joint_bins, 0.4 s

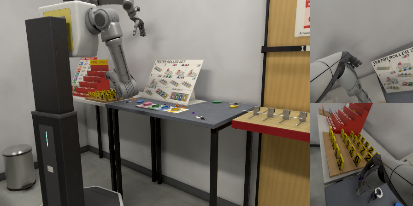R joints 9 12 -51 111 4 -69 32, 463 32 880, -7 13 -99, 88 48 0, 2, tips 18 38 123, 19 65 124, 7 47 74, -11 43 66. L joints 115 37 -89 78 -95 72 -112, 674 -40 1348, 0 0 -100, -100 0 0, 104, tips 9 10 133, 25 -112 135, 7 -113 135, -11 -113 131. Torso joints 891. Base. Camera -953 -1141 1196, 84 51 -19, 51 -86 -3

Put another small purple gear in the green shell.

128 128 128 129 128 127 128 1 128 125 128 128 131 129 128 129 126 128 129 127 128 128 128 128 128 128 128 255 128 128 128 128 128 128 128 128 128 128 128 128 128 128 128 128
